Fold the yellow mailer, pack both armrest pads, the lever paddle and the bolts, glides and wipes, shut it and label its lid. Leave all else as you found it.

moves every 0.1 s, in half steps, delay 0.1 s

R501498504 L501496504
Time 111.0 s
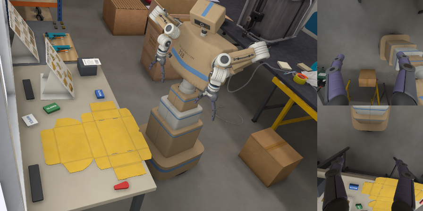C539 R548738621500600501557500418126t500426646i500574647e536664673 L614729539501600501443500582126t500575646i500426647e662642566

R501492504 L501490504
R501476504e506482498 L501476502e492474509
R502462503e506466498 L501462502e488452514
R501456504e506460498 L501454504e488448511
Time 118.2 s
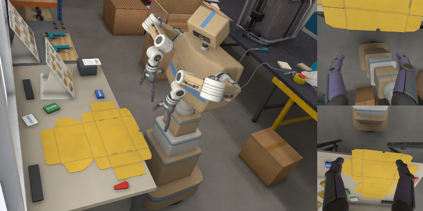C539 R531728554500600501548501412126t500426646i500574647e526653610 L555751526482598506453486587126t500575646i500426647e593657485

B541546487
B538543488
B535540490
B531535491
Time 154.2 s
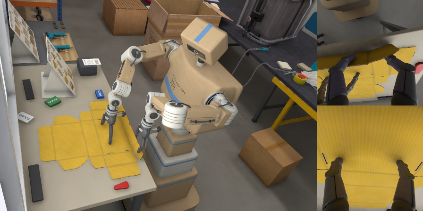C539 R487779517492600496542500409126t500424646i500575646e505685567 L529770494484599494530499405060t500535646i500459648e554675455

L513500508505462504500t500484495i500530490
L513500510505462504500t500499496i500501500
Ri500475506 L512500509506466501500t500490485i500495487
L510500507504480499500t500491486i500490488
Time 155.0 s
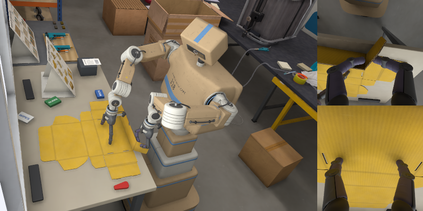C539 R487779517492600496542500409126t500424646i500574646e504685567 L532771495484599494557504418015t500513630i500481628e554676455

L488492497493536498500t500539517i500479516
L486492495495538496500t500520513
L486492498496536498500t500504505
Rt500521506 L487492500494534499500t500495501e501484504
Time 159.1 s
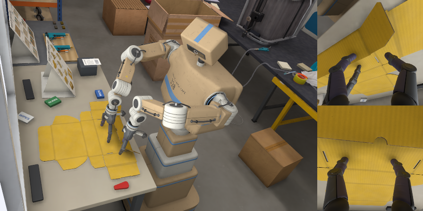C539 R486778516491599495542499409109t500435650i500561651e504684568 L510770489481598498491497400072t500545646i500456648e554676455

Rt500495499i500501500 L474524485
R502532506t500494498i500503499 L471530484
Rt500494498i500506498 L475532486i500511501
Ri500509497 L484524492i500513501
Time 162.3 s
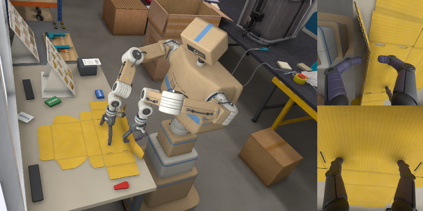C539 R486779516490599496542501409126t500424646i500577645e506685566 L522772500486599493416485448032t500524630i500476630e550670467

R500528510i500486506 L501496502t500502501i500497501
R498520511499504498500t500508503 L506478501502512496500i500497501
R494510512500508497500i500485506 L512458499502526493500t500498502i500499502
R491500514499510496500i500484505 L525456496504526492500t500498499i500505499
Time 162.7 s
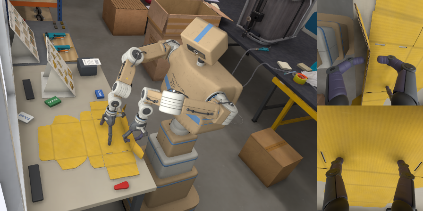C539 R486779516490599497542501409126t500425646i500577646e506685566 L522770500487599494414486450029t500524629i500478630e551669466

R490492517499510496500i500484505 L542464493504520492500t500496500i500503500e522468473
R487494532499508498500 L565482486504512489500t500495500i500505500e524478465
R483500548t500499499 L586496478503506488500t500491501i500508501
R490508537t500495498i500496501 L592504476503500488500t500499499i500504499
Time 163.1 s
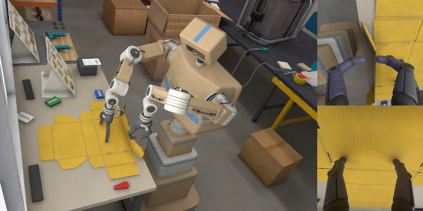C539 R483778520492600498536501407118t500432649i500566650e503684569 L532763498493600499407493464023t500520630i500481630e556662459

R496516518t500494497i500498500 L591504474504500489500t500494496i500512494
R500526507t500493498i500499500 L561502484504500492500t500498500i500504500
R501534504t500495498i500498500
R500536507i500501500 Lt500499502
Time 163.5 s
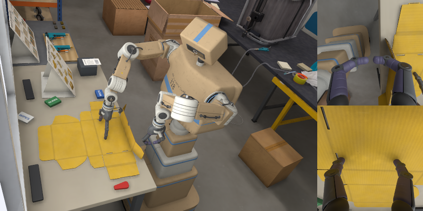C539 R482778524492600496536499407124t500427647i500568648e500684574 L549763493499600502406500465006t500513628i500491627e561662450

Rt500497499i500502500 L496500501t500499499i500503499
Rt500497499i500503500 Lt500492495i500514492
Ri500502500 Lt500499500i500503499
Rt500498499i500503500 Lt500500502i500496502
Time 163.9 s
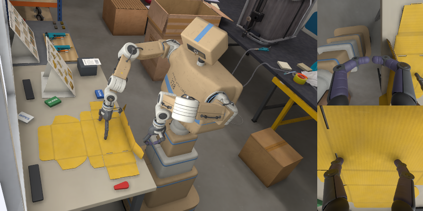C539 R481779524493600495536498407126t500425646i500570648e499684574 L549764493500600502406501465001t500511628i500493628e561662450

hold
Ri500504499 L503512500
Rt500499500i500503499 L507542500i500498501
L498552494
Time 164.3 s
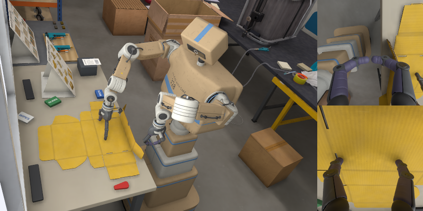C539 R481779524492600496535499406126t500425645i500573647e500685574 L549765493500600501406501465004t500511630i500490630e561663450

L471534482
L451514474e500508497
Ri500501500 L441504474
L440498477498500501500t500507500i500494500
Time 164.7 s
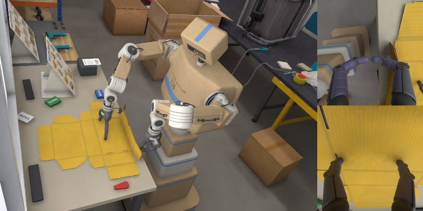C539 R481779524492600496535499406126t500425645i500574646e500685573 L546773490501600502407501464005t500511630i500490630e559670449

Rt500500501 L446494481t500509500
L448490491t500513500i500490501
Rt500501501 L453488508t500520500i500485500
Rt500501501 L458488524t500513500i500491500
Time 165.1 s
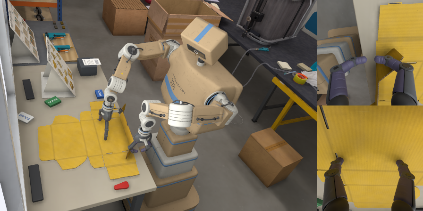C539 R481779524492600497535500406126t500425646i500575646e500685573 L532772485501600501406501465019t500519630i500484630e558670451

Ri500500501 L468490537t500518501i500487502
L472494543t500511500i500493500
L475502544
L479506546t500493500i500506499
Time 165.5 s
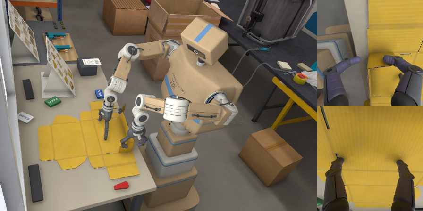C539 R481779524492600497535500406126t500426646i500575647e500685573 L524771492500600501407501464053t500540631i500470632e554670458

Ri500499500 L485504546t500488500i500506500
Ri500498500 L492502546t500482500i500512500
L502500543t500499501i500512500
Ri500498501 L508498534i500512499
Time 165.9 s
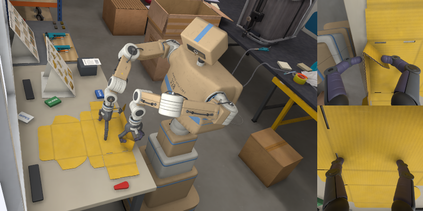C539 R481779524492600497535500406126t500425646i500575646e500685573 L521772501500600501407501464038t500530630i500475631e550672467

L505496516t500496498i500501498
L501498504t500485495i500506495
Ri500497501 Lt500479492i500513490
Lt500487495i500512493
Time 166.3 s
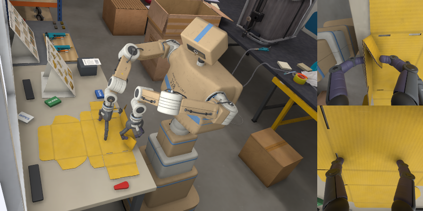C539 R481779524492600497535500406126t500425646i500575646e500685573 L521772506500600501407500464025t500525630i500484629e549673469

Ri500497502 Lt500495500i500507498
Ri500496502 L501498502t500497501i500504500
Rt500501500 L501500502t500496501i500506499
Ri500496502 L498500491t500498500i500503499
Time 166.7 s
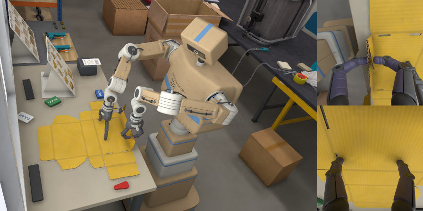C539 R481779524492600497535500406126t500425646i500575646e500685573 L522772506500600501407500464007t500514627i500491626e549673469

L497500472t500500499i500500499
Ri500495503 L500498453t500500499e513488470
Rt500501501 L507494450t500503499i500498499
L514492449t500505501i500497500
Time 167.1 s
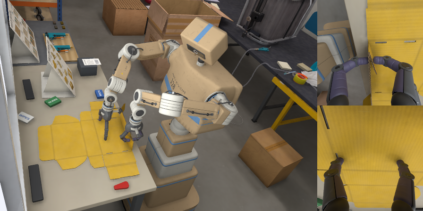C539 R481779524492600497535500406126t500425646i500576646e500685573 L521772499500600501406500465008t500514627i500489626e551672465

Ri500494502 L520492447t500509501i500490500
L518494457t500515503i500479503
Rt500502501i500494502 L510498480i500481504
Lt500509502i500487504
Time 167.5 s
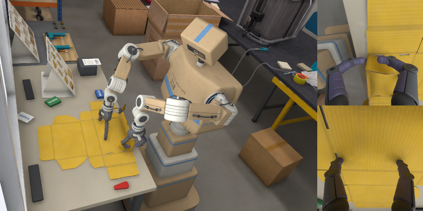C539 R481779524492600496535499406126t500425646i500575646e500685573 L525771489500600501407500464034t500527629i500476628e555669456

hold
Ri500494502 Lt500502501
R504530505t500503502
hold
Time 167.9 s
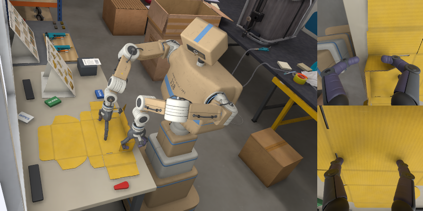C539 R481779524492600496535499406126t500425645i500575646e500685573 L525771489500600501407500465048t500533630i500468631e555669456

Ri500493503
L499498498500502500500
L490494487498514501500
Rt500504502 L481490474498528504500
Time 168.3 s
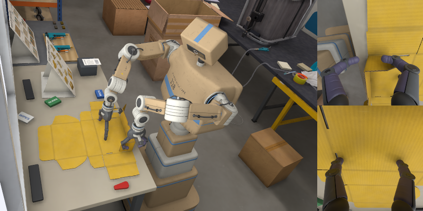C539 R481779524492600497535500406126t500425646i500575646e500685573 L525771488500600501406500465049t500533631i500468631e555669456

Ri500492503 L476488468496536505500
L478488467496538505500
L478488467498536507500
L475488466498536507500e511498482
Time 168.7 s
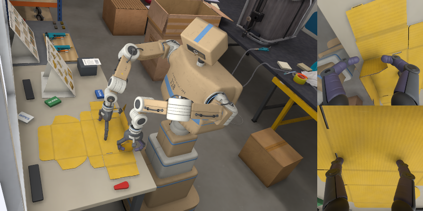C539 R481779524492600497535500406126t500425646i500575646e500685573 L520769482497600499401497489049t500533631i500468631e557667454

L475488466496536505500e508500487
L475488466496536505500e509496488
Rt500505502i500492504 L473490470496538505500e508504487
L472494473496536505500t500498499i500502499e505510486
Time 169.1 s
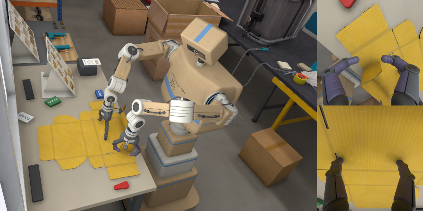C539 R481779524492600497535500406126t500424646i500575646e500685573 L515766474493600499402493517049t500533631i500468631e559666451

L470500477496536508500t500497499i500505498e501512492
Ri500491503 L468504481496538508500t500498499i500502499e498518494
L466510485496536505500t500497499i500506498e493522500
L463514488496536505500t500498500i500499501e489524506
